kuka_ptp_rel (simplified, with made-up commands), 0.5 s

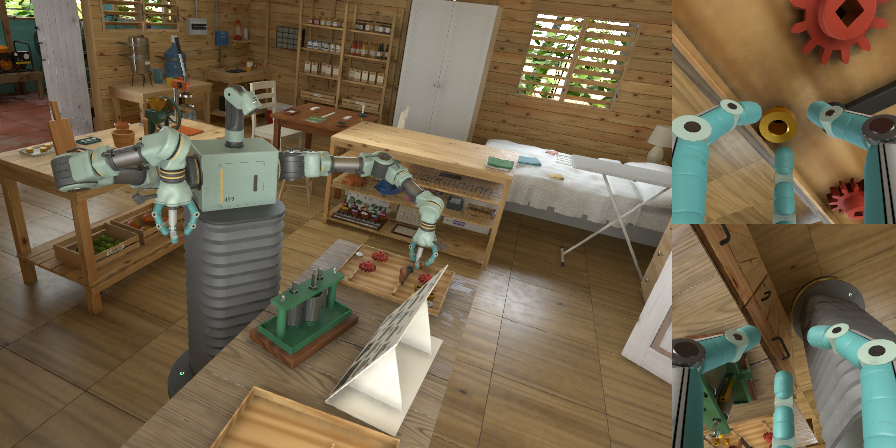R joints 115 54 -83 110 -121 141 22, 410 -282 329, 0 0 -100, -96 29 0, 46, tips 0 -31 147, 27 16 147, -27 15 146. L joints 101 82 -121 75 -108 86 -88, 382 642 36, 0 0 -100, 58 -82 0, 45, tips 0 31 147, 26 -15 147, -27 -16 147. Torso joints 426. Base. Camera 1519 -488 910, -76 48 -43, 49 87 10

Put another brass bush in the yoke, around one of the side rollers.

R: GRIP(45.8)
L: PTP_REL {A1 -0.69, A2 -0.18, A3 -0.02, A4 -0.31, A5 0.57, A6 -0.83, A7 0.11}
L: GRIP(35.3)
L: SET_thumb({thumb_x 0.0, thumb_y -4.9, thumb_z 0.4})
L: SET_index({index_x -5.3, index_y 3.1, index_z -0.1})
L: SET_middle({middle_x 5.1, middle_y 2.7, middle_z -0.2})
